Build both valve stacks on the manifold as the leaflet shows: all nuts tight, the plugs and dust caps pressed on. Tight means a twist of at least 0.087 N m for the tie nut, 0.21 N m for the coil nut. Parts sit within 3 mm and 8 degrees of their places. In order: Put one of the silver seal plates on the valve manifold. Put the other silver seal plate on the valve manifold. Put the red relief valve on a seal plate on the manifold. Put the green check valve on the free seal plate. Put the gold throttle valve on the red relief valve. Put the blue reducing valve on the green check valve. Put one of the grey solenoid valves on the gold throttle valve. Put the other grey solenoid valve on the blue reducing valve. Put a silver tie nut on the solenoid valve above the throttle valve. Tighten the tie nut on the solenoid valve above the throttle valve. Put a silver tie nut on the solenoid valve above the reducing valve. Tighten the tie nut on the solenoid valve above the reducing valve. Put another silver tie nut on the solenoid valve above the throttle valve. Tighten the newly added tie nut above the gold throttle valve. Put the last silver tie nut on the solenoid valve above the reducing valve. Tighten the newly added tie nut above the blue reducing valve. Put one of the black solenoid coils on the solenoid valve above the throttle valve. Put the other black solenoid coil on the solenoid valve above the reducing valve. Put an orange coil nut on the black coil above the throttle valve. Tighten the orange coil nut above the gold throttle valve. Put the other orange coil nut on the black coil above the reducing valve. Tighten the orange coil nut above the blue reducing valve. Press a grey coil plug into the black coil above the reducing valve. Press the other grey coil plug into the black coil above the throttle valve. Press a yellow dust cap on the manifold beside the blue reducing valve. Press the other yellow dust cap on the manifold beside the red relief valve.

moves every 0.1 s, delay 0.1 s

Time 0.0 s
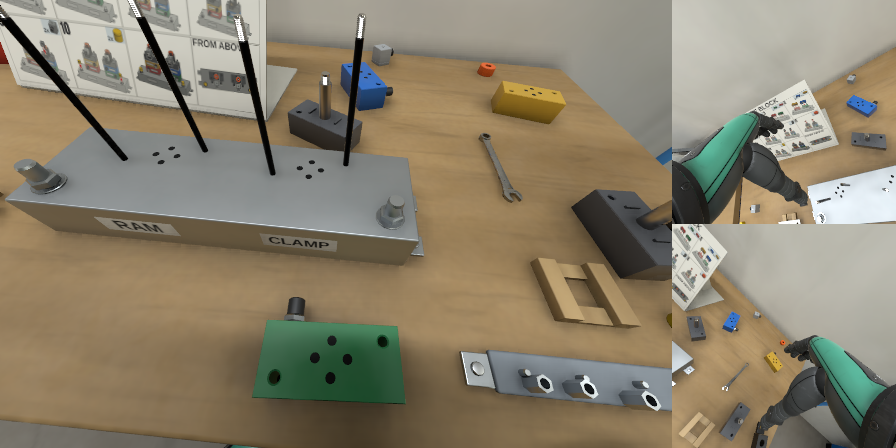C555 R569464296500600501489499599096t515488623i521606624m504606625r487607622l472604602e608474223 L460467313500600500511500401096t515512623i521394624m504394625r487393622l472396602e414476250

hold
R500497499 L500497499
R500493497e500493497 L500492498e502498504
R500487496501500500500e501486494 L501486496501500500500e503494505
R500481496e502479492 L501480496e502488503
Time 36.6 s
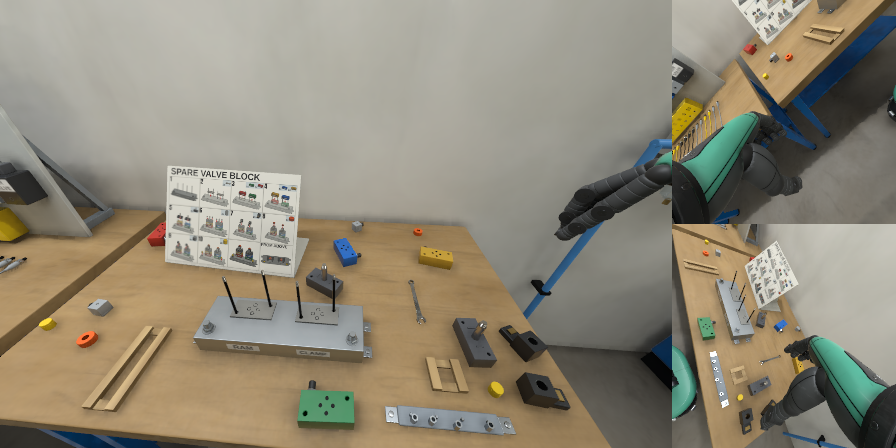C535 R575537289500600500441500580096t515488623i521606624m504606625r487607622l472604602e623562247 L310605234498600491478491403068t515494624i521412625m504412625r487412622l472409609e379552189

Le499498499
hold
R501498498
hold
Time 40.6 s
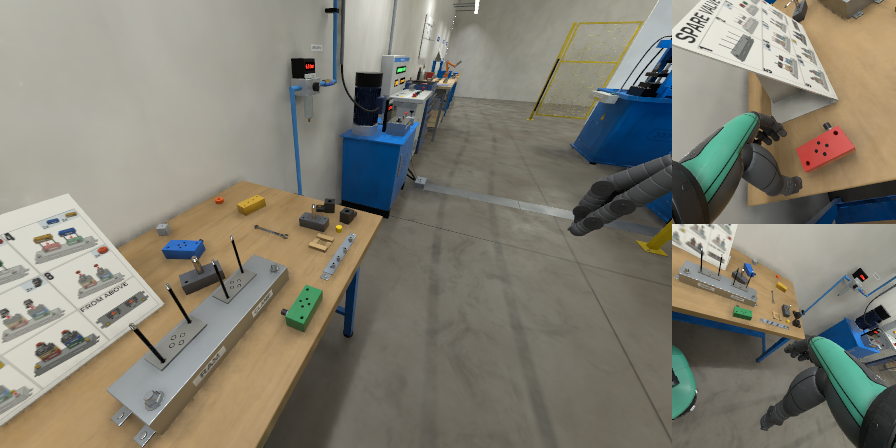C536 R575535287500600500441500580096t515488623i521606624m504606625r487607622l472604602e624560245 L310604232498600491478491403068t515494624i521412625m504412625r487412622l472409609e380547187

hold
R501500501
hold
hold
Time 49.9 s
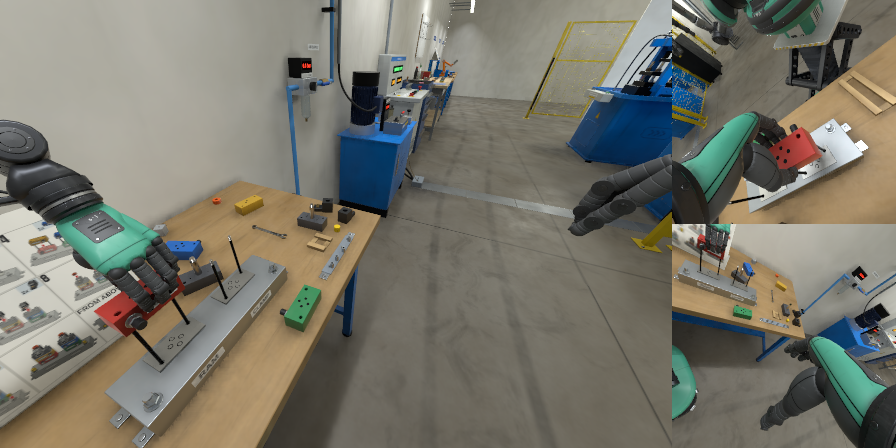C536 R575535287500600500441500580096t515488623i521606624m504606625r487607622l472604602e623560245 L425576306494600504408493539041t514480624i521424626m504424625r487424622l473428609e376535241

hold
hold
L500508500t502475493
L500518500
L500526499
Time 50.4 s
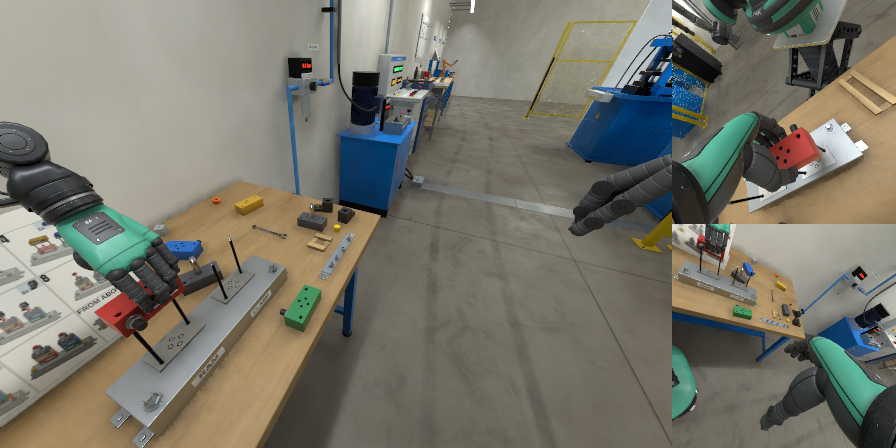C536 R575535287500600500441500580096t515488623i521606624m504606625r487607622l472604602e623560246 L425579306494600504408493539041t515480624i521424626m504424625r487424622l473428609e376536241

L501527500
L500527500e500503500
L500527500
L500527500
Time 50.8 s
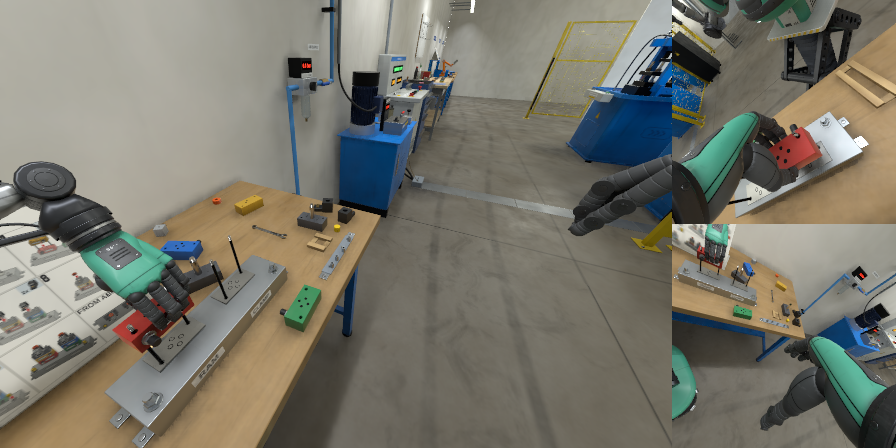C536 R575535287500600500441500580096t515488623i521606624m504606625r487607622l472604602e623560245 L425591306494600504408493539041t515480624i521424626m504424625r487424622l473428609e376538241

L500526499
L500520499
L501513500
L501509500
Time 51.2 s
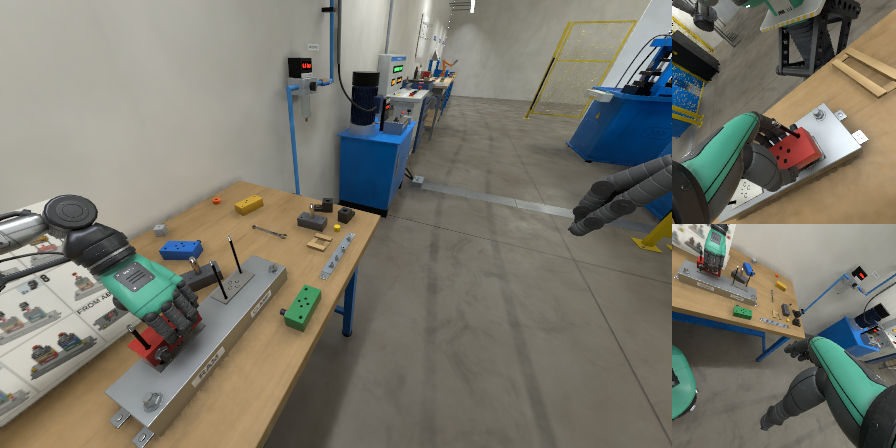C536 R575535287500600500441500580096t515488623i521606624m504606625r487607622l472604602e623560245 L425601305494600504408493539041t515480624i521424626m504424625r487424622l473428609e377541241

L500506500
L500503499
hold
hold
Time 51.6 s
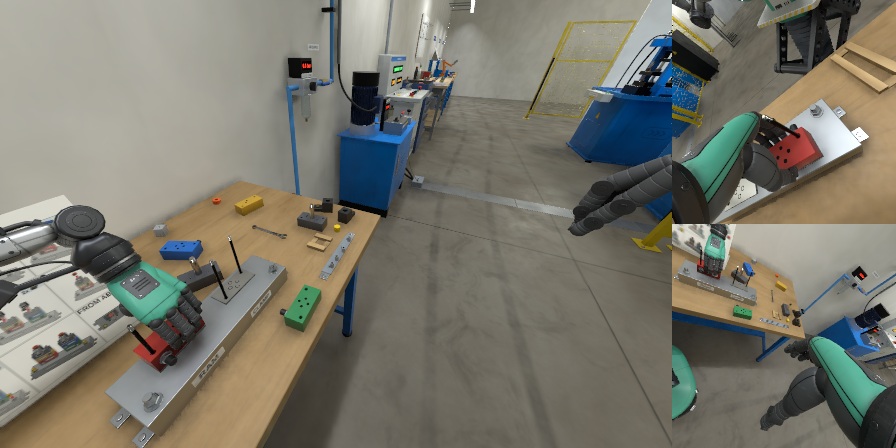C536 R575535287500600500441500580096t515488623i521606624m504606625r487607622l472604602e623560245 L425604306494600504408492539041t515480624i521424625m504424625r487424622l473428609e377541241

hold
L500500500t501487498i500507499m500504499r500502500
Lt499500500i500501500m500501500r500501500
Lt500501500i500499500m500499500r500499500l500499500
Lt500501500i500498500m500498500r500498500l500498500
Lt500501500i500498500m500497500r500497500l500497500
Lt500502500i500497500m500497500r500497500l500496500
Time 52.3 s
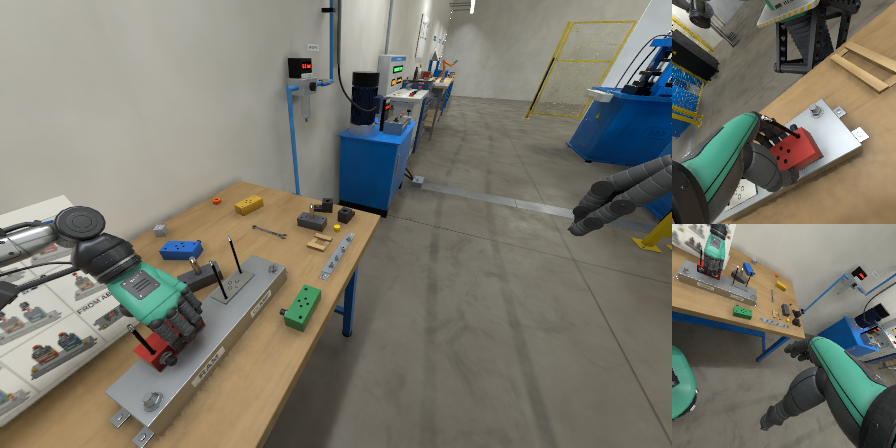C536 R575535287500600500441500580096t515488623i521606624m504606625r487607622l472604602e623560246 L425604306494600505408492539046t515482625i521422626m504422625r487422622l473426609e377541241

Lt500510500i500493500m500492500r500492500l500491500
Ll500490501
Lt500507500m500496500
Lt500502500r500499500
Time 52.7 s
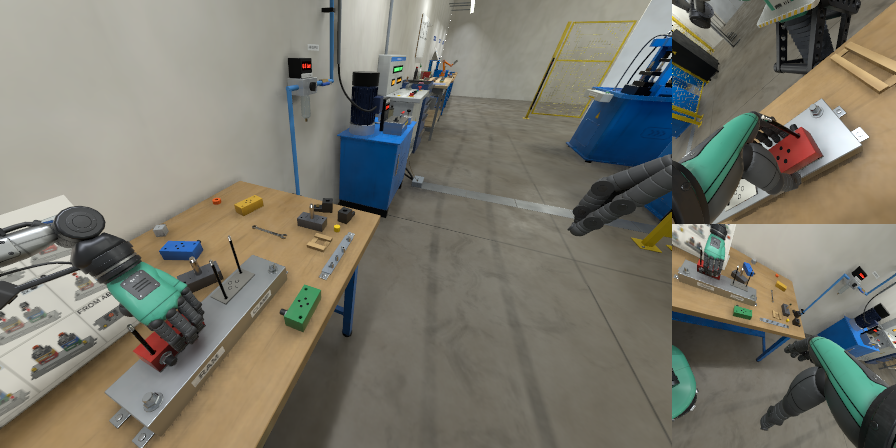C536 R575535287500600500441500580096t515488623i521606624m504606625r487607622l472604602e623560246 L425604306494600505408492539062t515491625i521415626m504414625r487414622l473415610e377541241

Lm500501500l499497500
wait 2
L500488500
L500475500
L500460500
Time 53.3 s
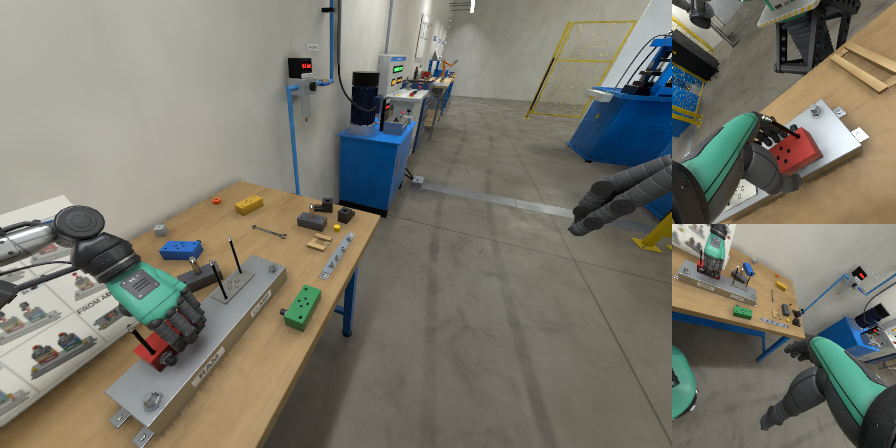C536 R575535287500600500441500580096t515488623i521606624m504606625r487607622l472604602e623560246 L425601306494600505408492539062t515492625i521415626m504415626r487415622l472412610e376540241

L501451499499500501500e499486498
L507446497
L516449494t500503500i500497500m500497500r500497500l500497499
L533468487
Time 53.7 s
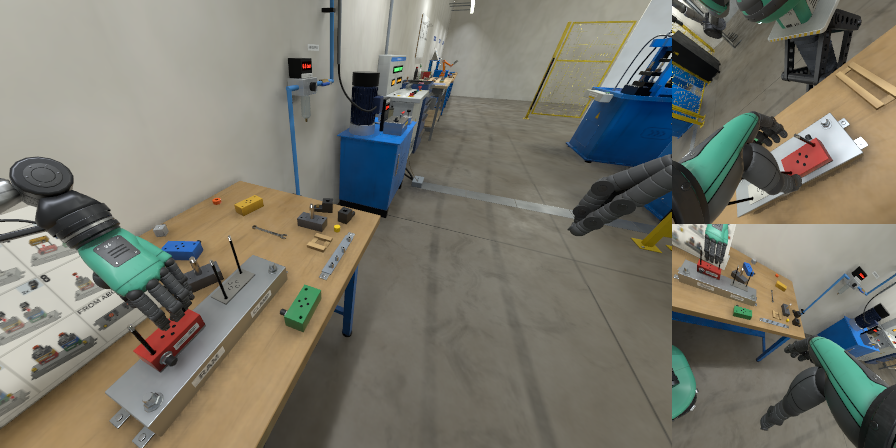C536 R575535287500600500441500580096t515488623i521606624m504606625r487607622l472604602e623560246 L427581305493600504408492539062t515492625i521415626m504415626r487415622l472412609e377535241

L548488483500499500500m500497500
L556505489e507497517
L555513500499499500500r500499500
L548521517499499500500
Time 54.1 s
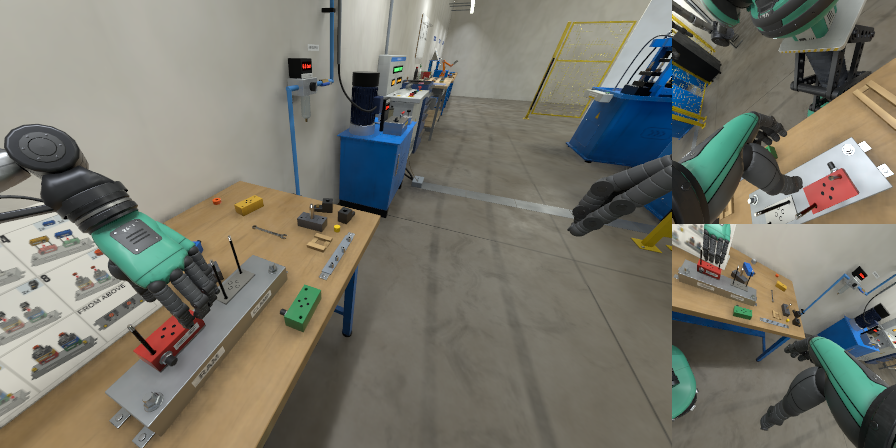C536 R575535287500600500441500580096t515488623i521606624m504606625r487607622l472604602e623560246 L446577301493600504408492539067t515494625i521412626m504412625r487412622l472409609e380534249

L542529531499498500500
L538533538
L538533539e533509541
L537532539501499500500e536509538
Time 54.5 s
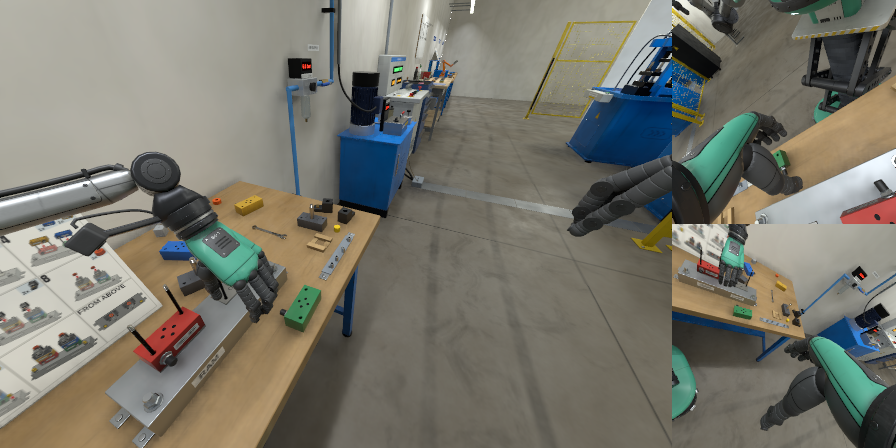C536 R575535287500600500441500580096t515488623i521606624m504606625r487607622l472604602e623560245 L464588312492600502407492537067t515495625i521412626m504412625r487411622l472409609e391537266

L537532538e538511534
L533529534501499500500
L527524528
L519517520
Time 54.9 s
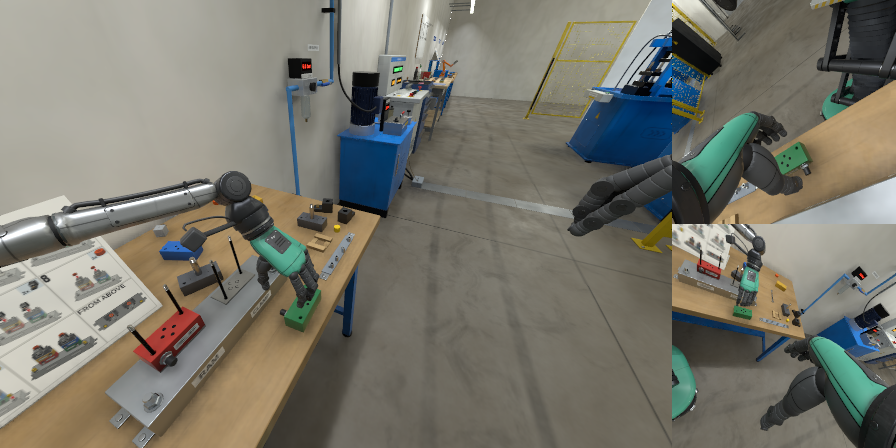C536 R575535287500600500441500580096t515488623i521606624m504606625r487607622l472604602e623560246 L478600327491600501407491536067t515495625i521412626m504412625r487411622l472409609e407542279

L512512513
hold
L501502502
hold
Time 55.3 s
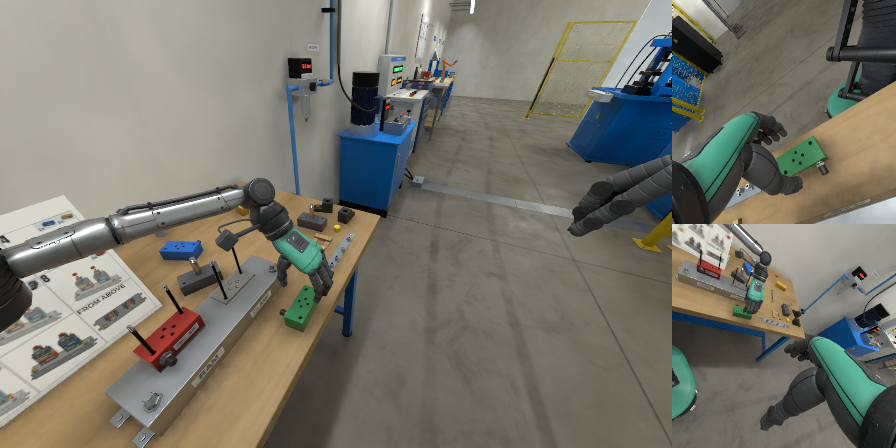C536 R575535287500600500441500580096t515488623i521606624m504606625r487607622l472604602e623560246 L482604332491600502407491536067t515495625i521412626m504412625r487411622l472409609e411544281

hold
L501511500
L501521499t500498500i500502500m500503500r500502500l500504501
L501527499t500496500i500504500m500504500r500505500
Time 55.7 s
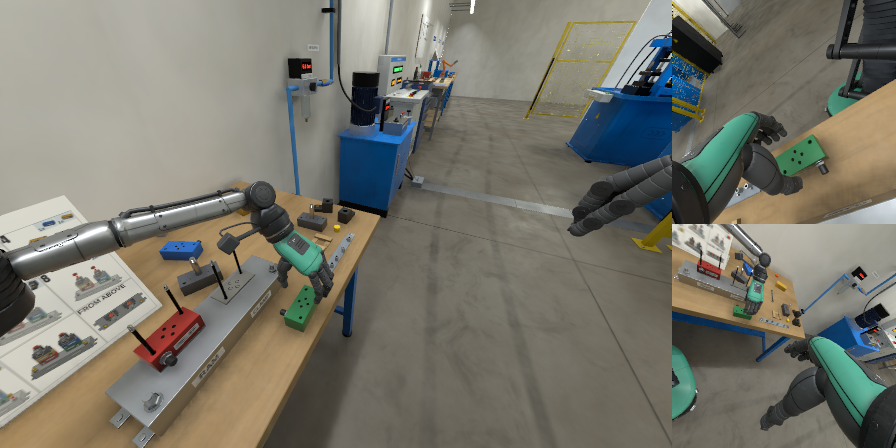C536 R575535287500600500441500580096t515488623i521606624m504606625r487607622l472604602e623560246 L482609332491600502407491536067t515494625i521412626m504412625r487411622l472410609e412546281

L501525500501500500500r500504500e502508500
L500522499t500497500i500501500m500501500
L500516500t500486499i499507499m500504499
L500508500t500498500i500501500m500501500
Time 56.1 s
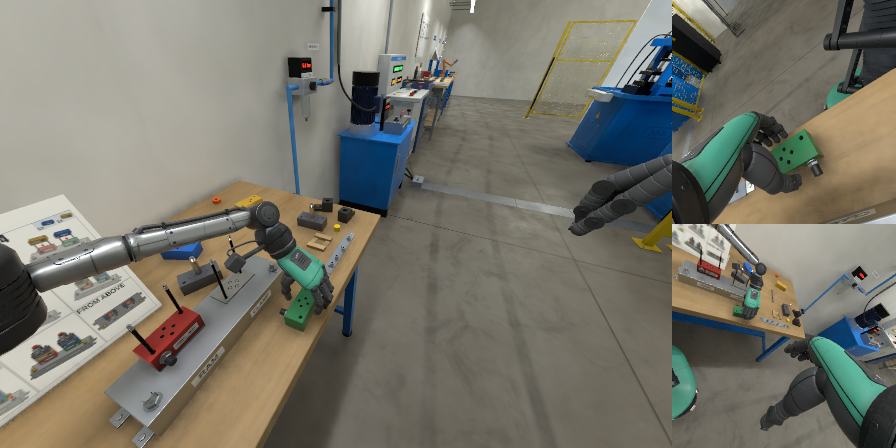C536 R575535287500600500441500580096t515488623i521606624m504606625r487607622l472604602e623560245 L483617332491600503407491536057t515488625i521417625m504416625r487415622l472413610e413549281

L500503500t500502500
Li500497500
Lt500495500i500507500m500506500r500505500l500505500
Lt500489500i500512500m500512500r500511500l500510500
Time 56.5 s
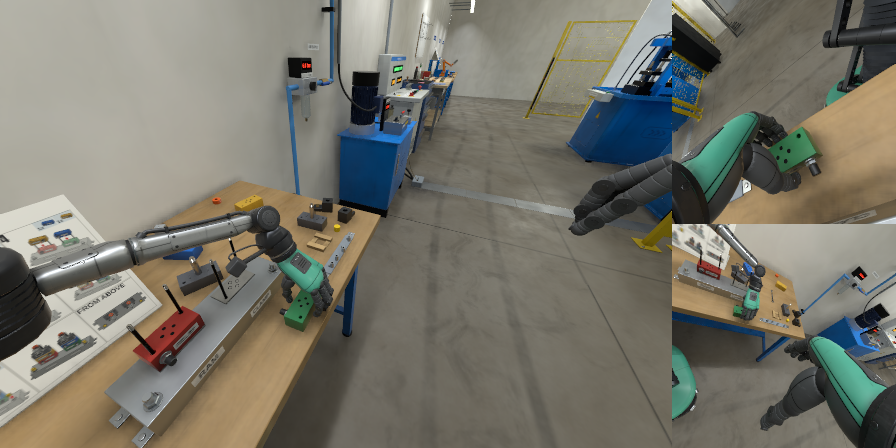C536 R575535287500600500441500580096t515488623i521606624m504606625r487607622l472604602e623560246 L483618332491600503407491536055t515488625i521418625m504418625r487416622l472414610e413550281

Lt500491499i500504500m500502499r500507500l500507500
Lt500500499i500501500m500501500r500501500l500499499
Lt500490498i500507499m500503499r500503500l500501500
Lt502476494i499516497m500509498r500507500l500507500
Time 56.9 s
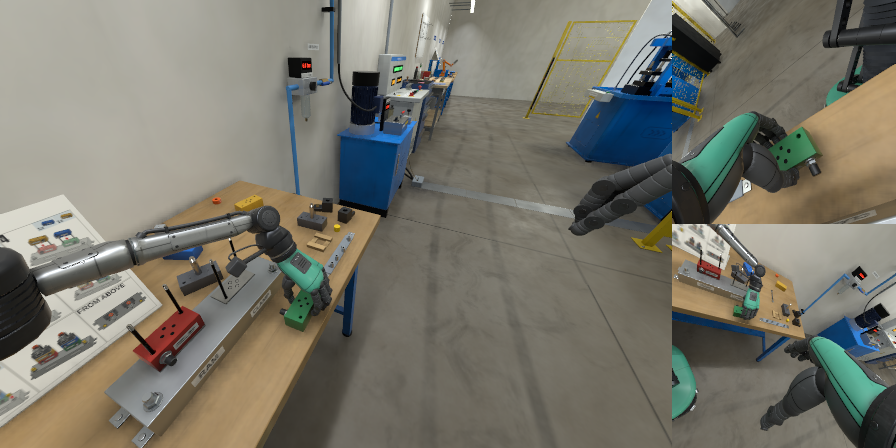C536 R575535287500600500441500580096t515488623i521606624m504606625r487607622l472604602e623560246 L483618332491600503407491536044t515482624i521424626m504423625r487423622l472420609e413550281

Lt503463488i499522494m500512497
Lr501506499
Lt503463488i500522495m501511498r501507498l501503500
Ll501502500
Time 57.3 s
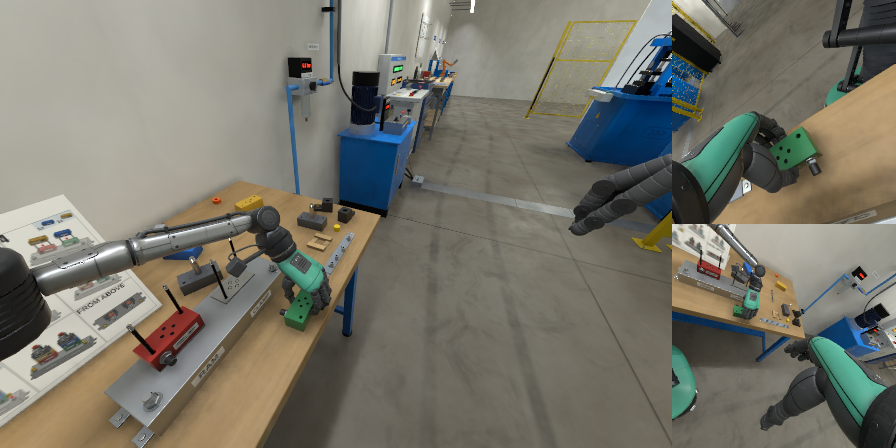C536 R575535287500600500441500580096t515488623i521606624m504606625r487607622l472604602e623560246 L483618332492600503407491536040t516481624i521426625m503425625r487426622l472427610e413550281

Lt503464488i500521495r500506499
Lt502468490i499518495m500509497r500505499
Lt501472493i499515497m500507498r500504499l500501500
L500493499500499500500t500477495i499513497m500506498
L501481499t500479495r501503499
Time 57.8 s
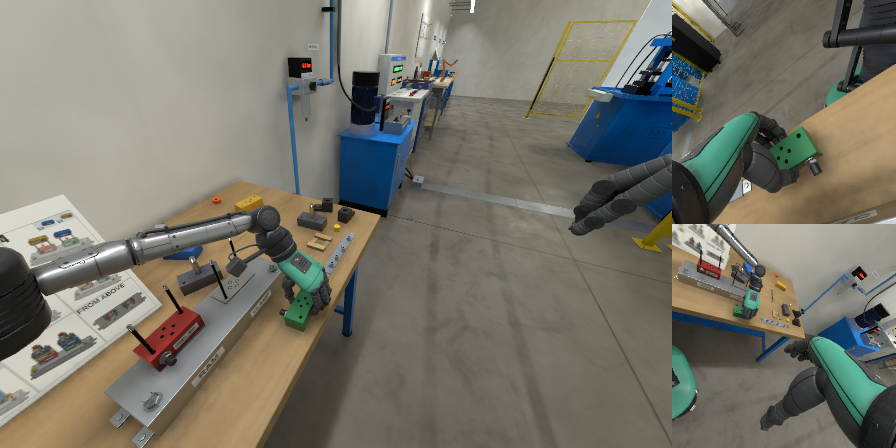C536 R575535287500600500441500580096t515488623i521606624m504606625r487607622l472604602e623560245 L483618332491600503407491536041t516481624i521426626m504426625r487426622l472428610e413550281

L511468498501492499500t499480496i500512498m500505499
L527460495500481500500t499481496i500511498e496478500
L541458492500472500500t499478495i500512498e501472503
L549458491500467500500t500476494i500513497m501506498e507468505
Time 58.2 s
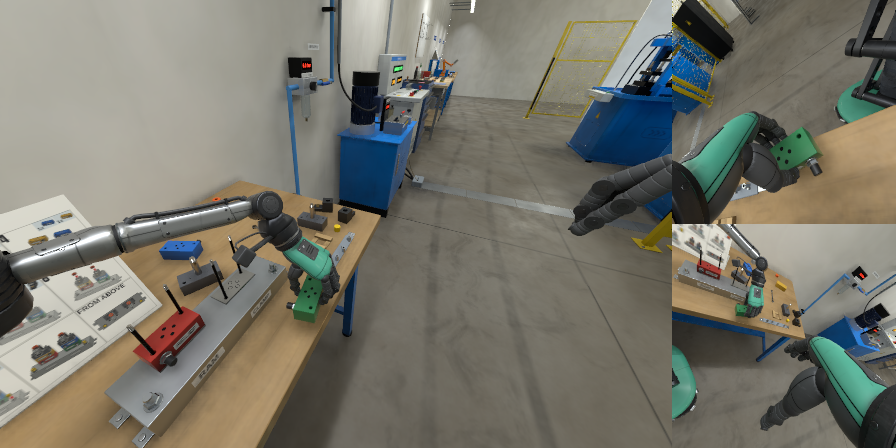C536 R575535287500600500441500580096t515488623i521606624m504606625r487607622l472604602e623560245 L492604330491600501401491513041t516482624i521426626m504425625r488426622l472428610e412542281

L551460490500464500500t500474494i500514497e512465506
L551459491501463500500t500474493m501507498e520460507
L551460490501464500500t500472493i499515497m500507498e529457507
L551459490500464500500e538454505
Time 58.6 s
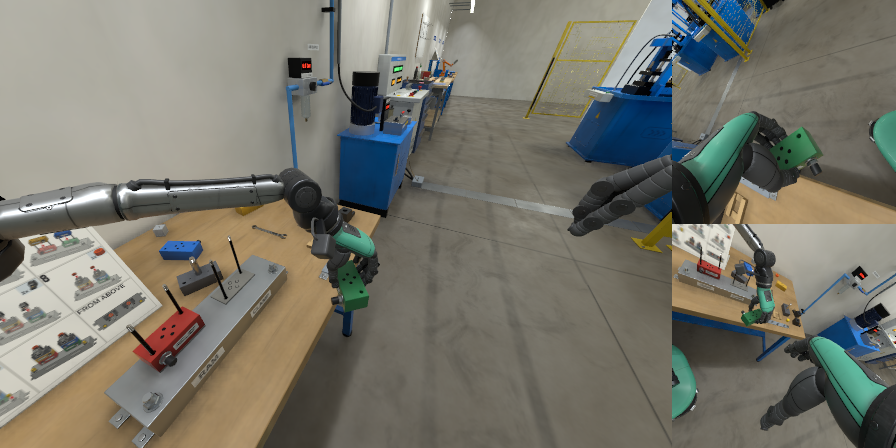C536 R575535287500600500441500580096t515488623i521606624m504606625r487607622l472604602e623560245 L514587326491600497408491463041t516481624i521426626m504425625r488426622l473428610e420526284

L549462490500465500500e542456501
L543465492501469500500t500473493e544461498
L533473494501475500500t500475493
L522481496501483499500
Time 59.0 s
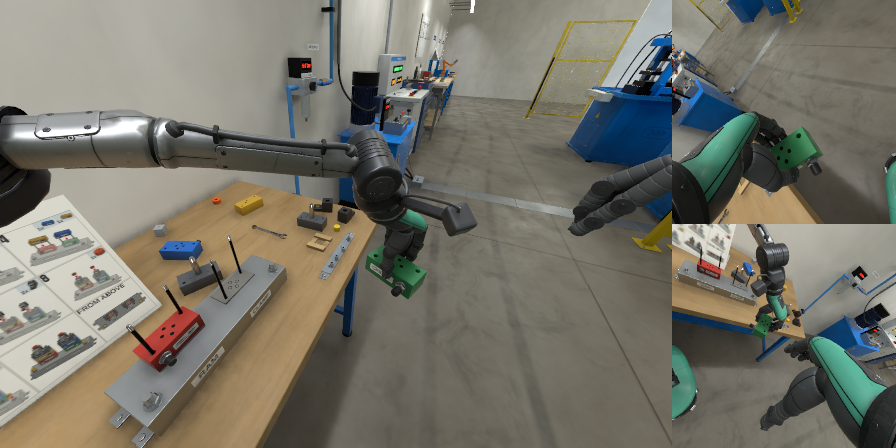C536 R575535287500600500441500580096t515488623i521606624m504606625r487607622l472604602e623560246 L531574323493600494432491427041t516481624i521425626m504425625r488426622l472428610e437510284

L512489498500491499500t500476494i500514497
L504494499
L501497499500499500500t499477494
Ll499500500
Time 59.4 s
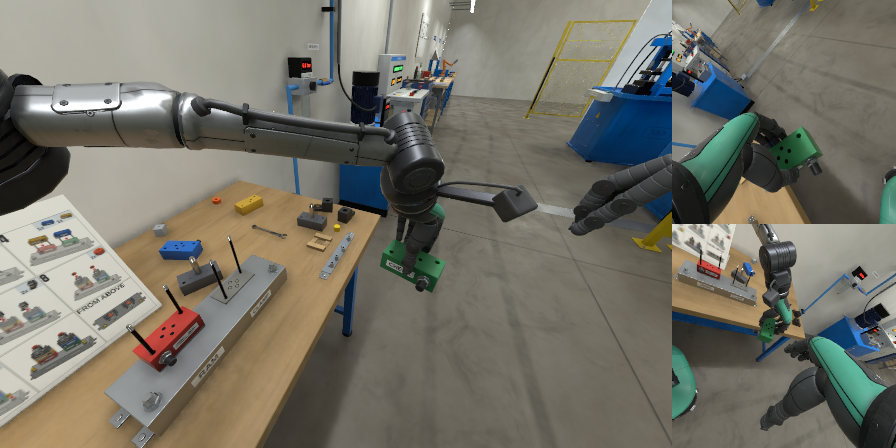C536 R575535287500600500441500580096t515488623i521606624m504606625r487607622l472604602e623560245 L535571322495600493439491422041t516481624i521425626m504425625r488426622l472428610e441508283

Lr500503499
Lt499476494
L499498500 B500499501
B500497505
L500498500 B501493512
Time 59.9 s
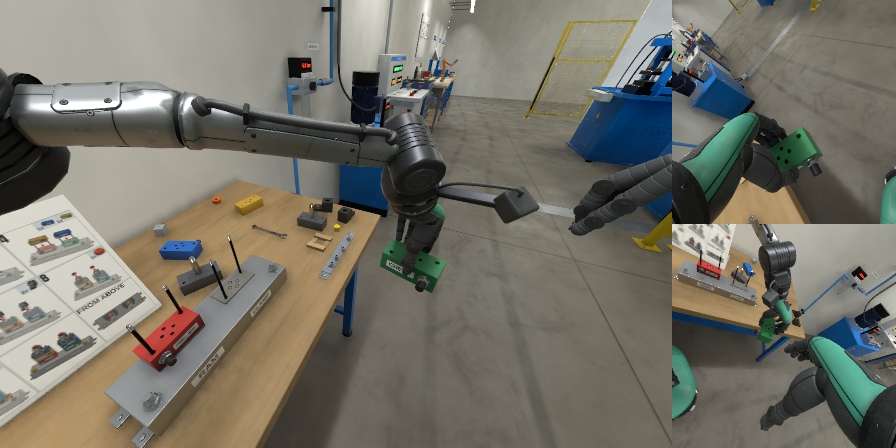C536 R575535287500600500441500580096t515488623i521606624m504606625r487607622l472604602e623560246 L535571322494600494439492422041t515481624i521426626m504425625r488426621l472427610e441508283

Lr500502500l501501500 B502488519
B503483525
B503480531
B504476538
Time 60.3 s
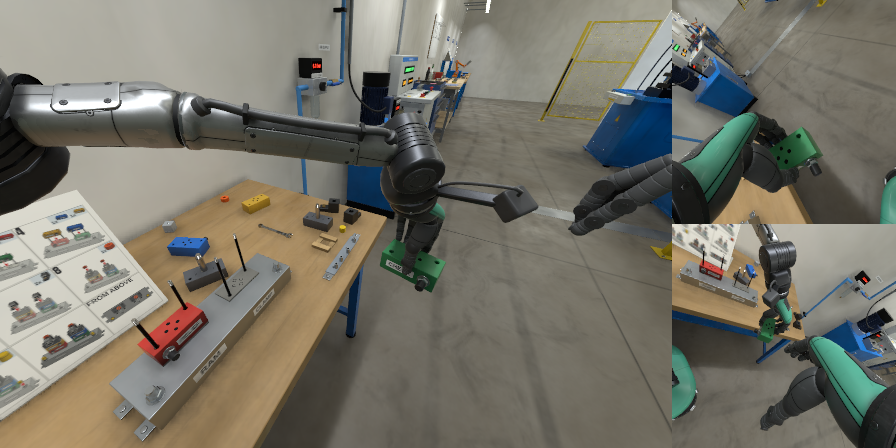C536 R575535287500600500441500580096t515488623i521606624m504606625r487607622l472604602e624560247 L535571322494600494439492422041t515481624i521426626m504425625r488425622l472427610e441508283

B504472544
B505469549
B506466554
B507462560
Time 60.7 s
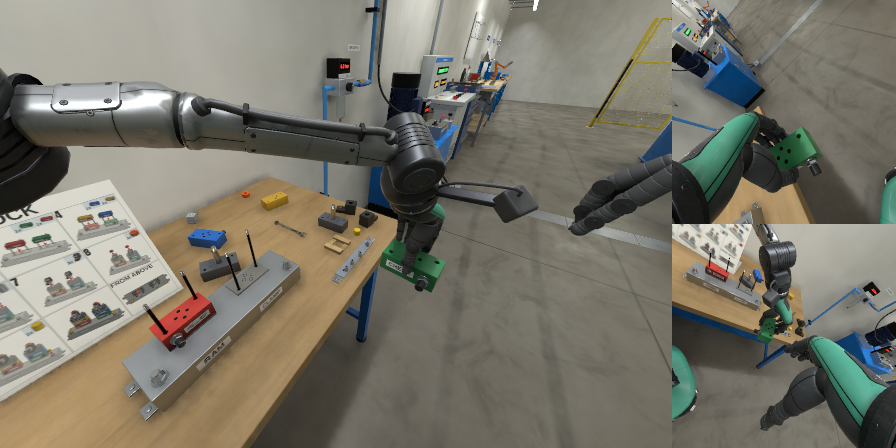C536 R575535287500600500441500580096t515488623i521606624m504606625r487607622l472604602e624560249 L535571322494600494439492422041t515481624i521426626m504425625r488425622l472427610e441508283

B508459565
B508456569
B509454573
Lt500476494r500503499l499500500 B509452577
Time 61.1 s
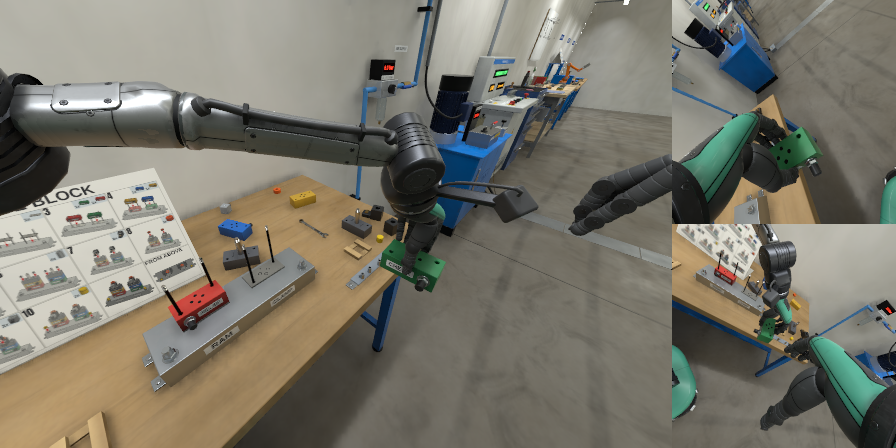C536 R575535287500600500441500580096t515488623i521606624m504606625r487607622l472604602e625560250 L535571322494600494439492422041t515481624i521426626m504425625r488425622l472427610e441508282

B510450580
B510447583
B511446585
Lr500502500l500501500 B511445586
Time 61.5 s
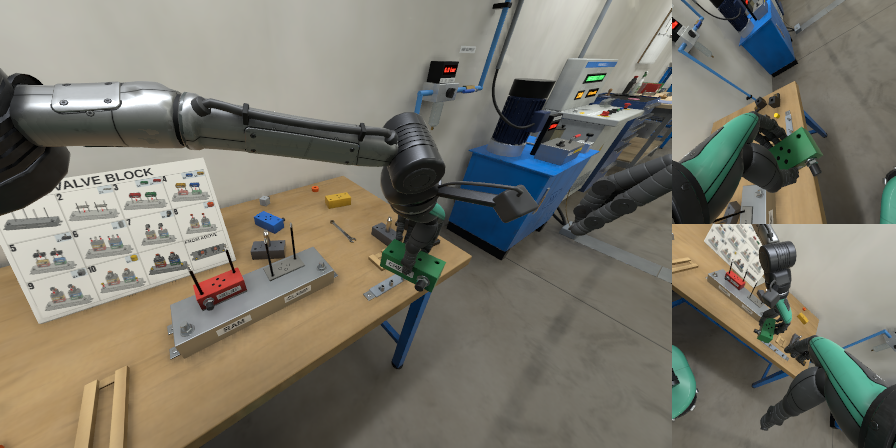C536 R575535287500600500441500580096t515488623i521606624m504606625r487607622l472604602e625560250 L535571322494600494439492422041t515481624i521426626m504425625r487425621l472427610e442508282

B512445587
B512444589
B512444589
B511444589
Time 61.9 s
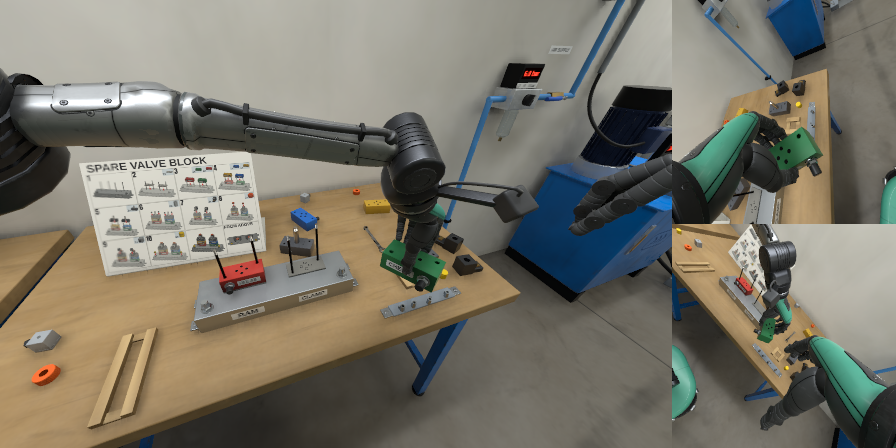C536 R575535287500600500441500580096t515488623i521606624m504606625r487607622l472604602e625560250 L535571322494600494438492422041t515481624i521425626m504425625r487425622l472427610e441508282

B511445588
B511445587
B511446585
B511447583
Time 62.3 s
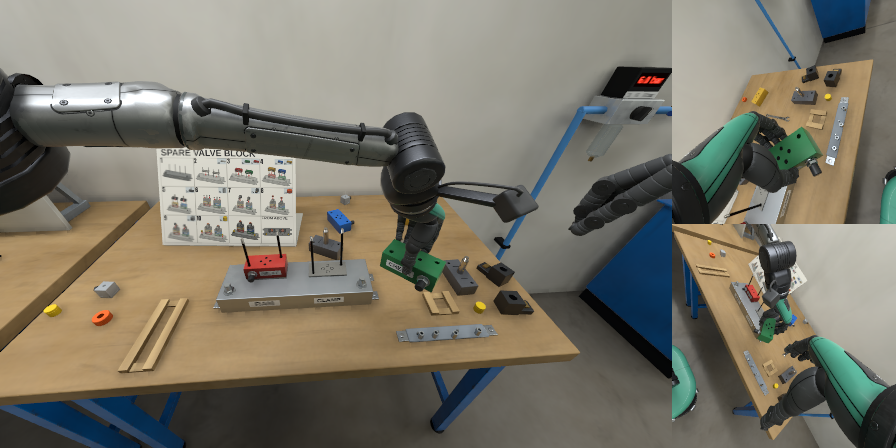C536 R575535287500600500441500580096t515488623i521606624m504606625r487607622l472604602e625560250 L535571322494600494438492422041t515481624i521425626m504425625r487425622l472427610e441508282

B510449581
B510451578
B509454574
Lr500503499l501501499 B508456570
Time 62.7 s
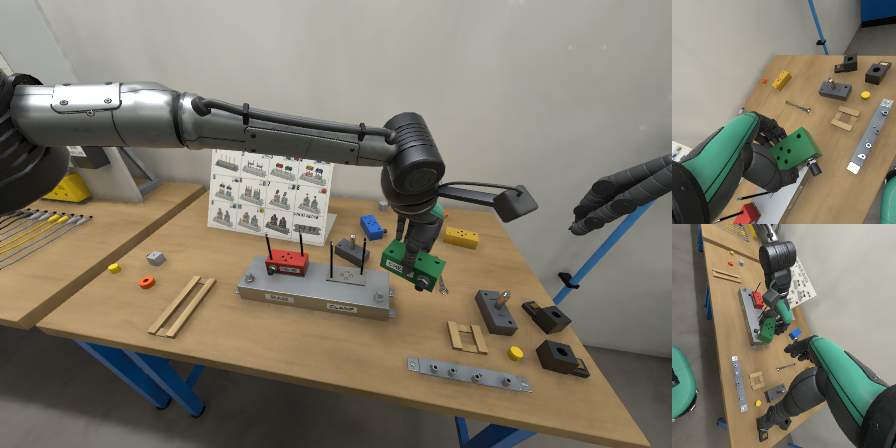C536 R575535287500600500441500580096t515488623i521606624m504606625r487607622l472604602e624560249 L535571322494600494438491422041t515481624i521425626m504425625r487425622l472427610e441508283

B507459565
B507461561
B507464556
B506468551
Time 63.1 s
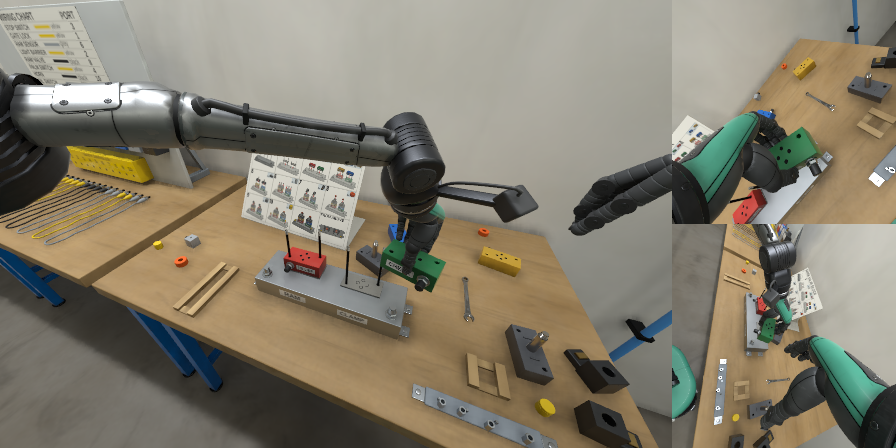C536 R575535287500600500441500580096t515488623i521606624m504606625r487607622l472604602e624560248 L535571322494600494438491422041t515481624i521426626m504425625r487425621l473428609e441508283

B505472545
B504475539
B503479533
B502483527
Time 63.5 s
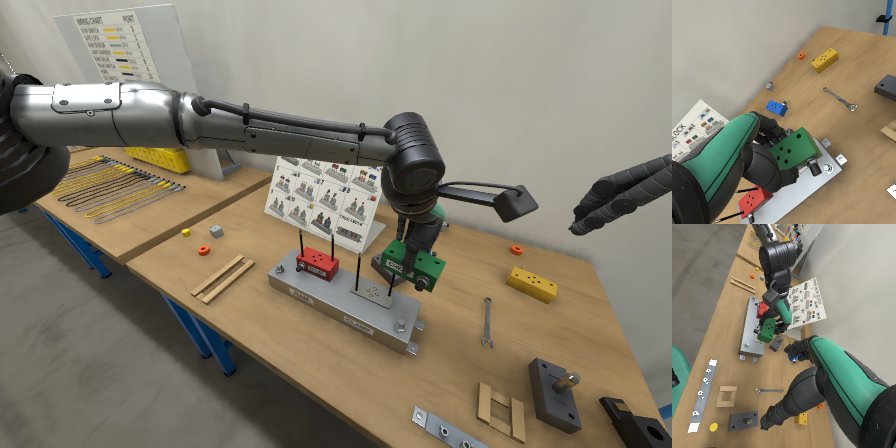C536 R575535287500600500441500580096t515488623i521606624m504606625r487607622l472604602e624560247 L535571322494600493438491422041t515481624i521426626m504425625r487425621l473428609e441508283

B502487520
B501491513
B501495507
hold
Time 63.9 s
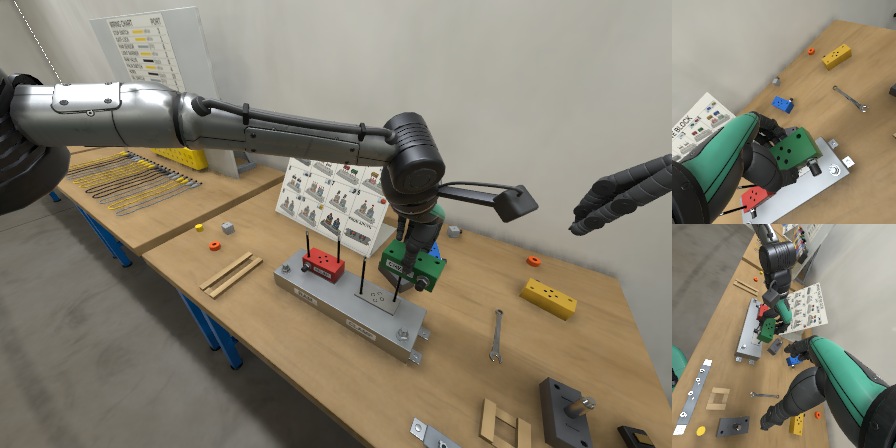C536 R575535287500600500441500580096t515488623i521606624m504606625r487607622l472604602e623560245 L535571322494600493438491422041t515481624i521426626m504425625r487425621l473428609e441508283

hold
L499498500r500502500l499501501
L495499505500499500500
L491500510500498500500
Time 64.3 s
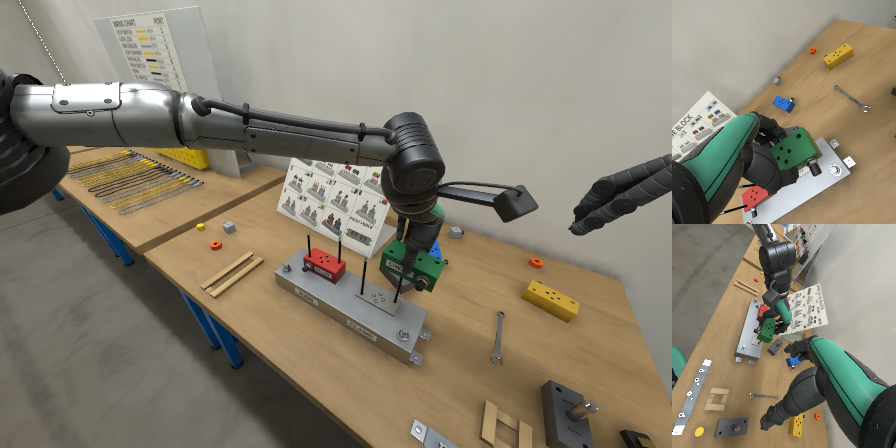C536 R575535287500600500441500580096t515488623i521606624m504606625r487607622l472604602e623560245 L535571322494600494439491422041t515481624i521425626m504425625r487425622l472428609e441508283

L488501513500498499500
L488501513499498499500
L487501513499497499500
L488501513
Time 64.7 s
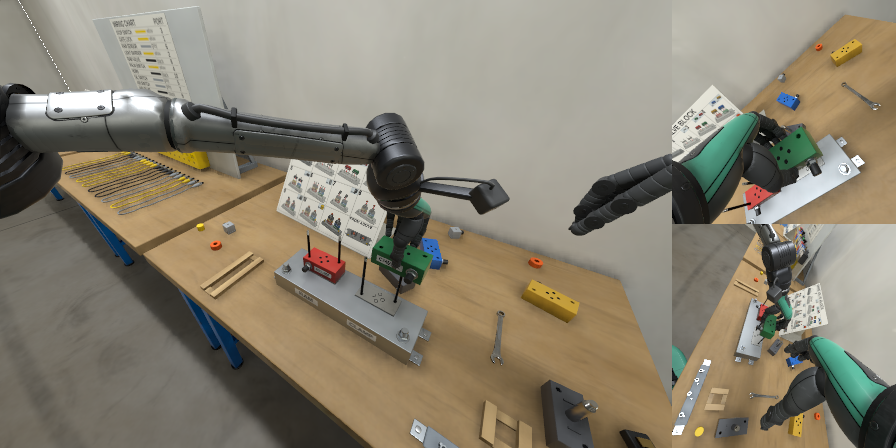C536 R575535287500600500441500580096t515488623i521606624m504606625r487607622l472604602e623560245 L530572328496600492441491420041t515481624i521425626m504425625r487425622l472428610e437510284

L490500511500498500500
L492499508500498500500
L496499504
hold
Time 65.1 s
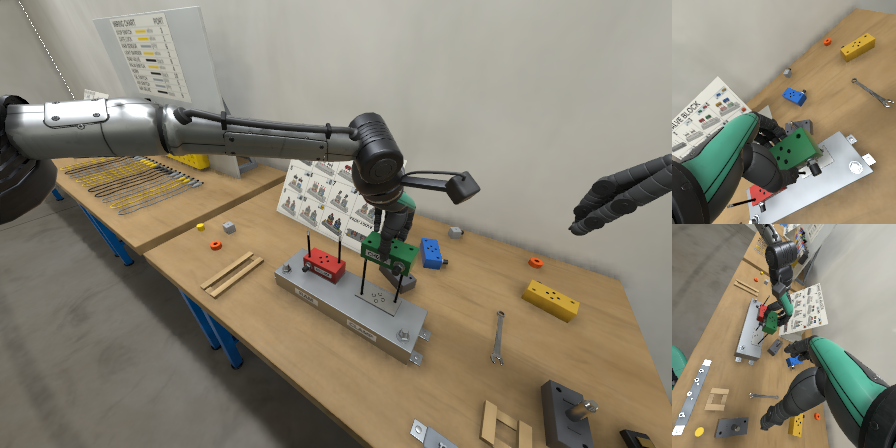C536 R575535287500600500441500580096t515488623i521606624m504606625r487607622l472604602e623560245 L526573332496600492443491418041t515481624i521425626m504425625r487425622l472428610e435512284

hold
L500498499
hold
L500499499501500501500
L500499499502500502500
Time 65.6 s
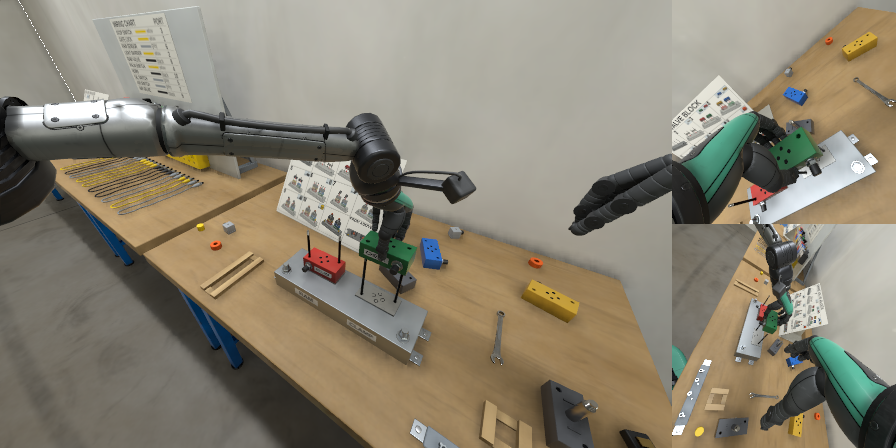C536 R575535287500600500441500580096t515488623i521606624m504606625r487607622l472604602e623560245 L526573332496600493443491418041t515481624i521425626m504425625r487425622l472428610e435511284

L501500499
L501500499
L500501500
L499502500
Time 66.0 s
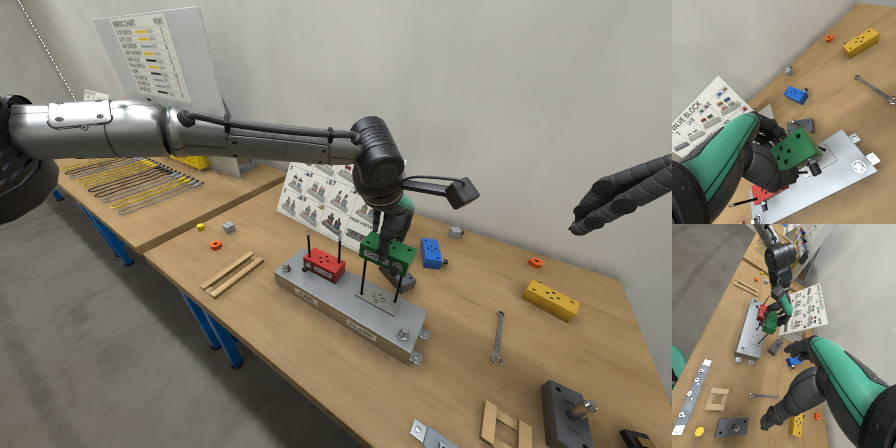C536 R575535287500600500441500580096t515488623i521606624m504606625r487607622l472604602e623560245 L526574332494600494444492418041t515481624i521425626m504425625r487425622l472428610e436511284

L499503500e500500500
L500503499e500498499
hold
L500500499
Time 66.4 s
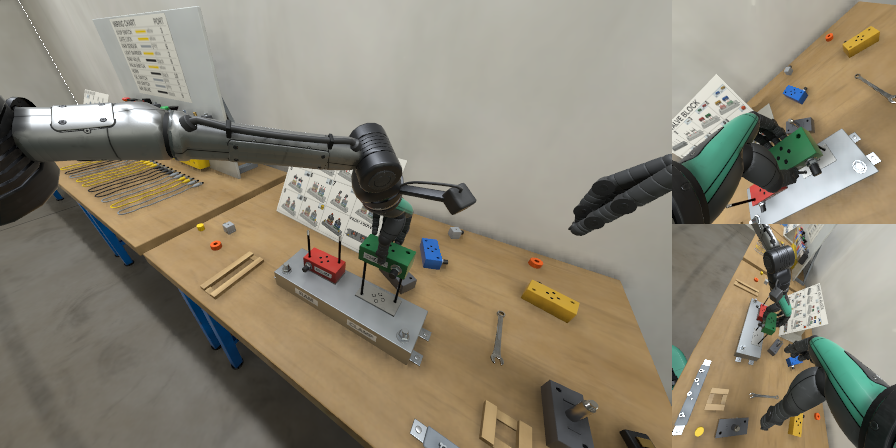C536 R575535287500600500441500580096t515488623i521606624m504606625r487607622l472604602e623559245 L526576332494600494443492418041t515481624i521425626m504425625r487425622l472428610e436511284

hold
hold
L500508500
L500518500
L500526499t501477495l501501499
